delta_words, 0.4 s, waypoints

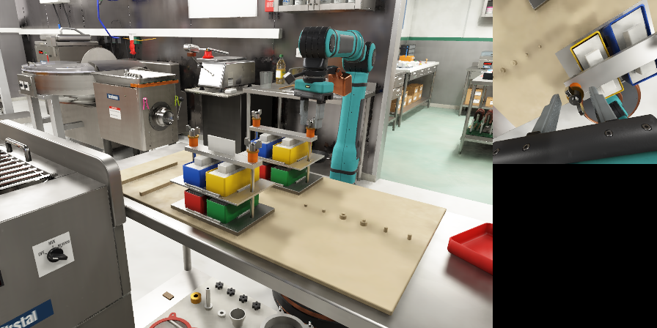R 193 246 1034, 0 100 -1, -59 0 80, 48. Base. Camera 465, 0 34 94, 100 -1 0

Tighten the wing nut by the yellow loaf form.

R right 0 close 47
